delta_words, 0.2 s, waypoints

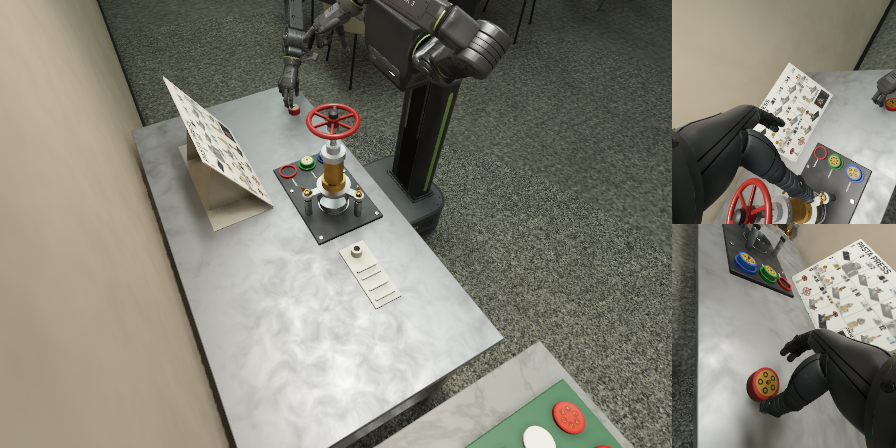R -161 858 1226, 0 100 0, -29 0 -96, 64, tips 13 1 104, 20 77 105, 5 77 105, -9 34 55, -18 33 50. L -23 510 941, 0 100 0, 100 0 5, 81, tips 13 11 103, 20 -88 105, 5 -89 105, -8 -34 56, -18 -33 50. Base. Camera 916, 0 80 60, 100 0 0

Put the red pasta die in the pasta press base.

R left 1 open 1t500500500i500500500m500499500r500500500l500500500 L up 2 tipaway 0t500500500i500500500m500500500r500500499l500500500 B500500500
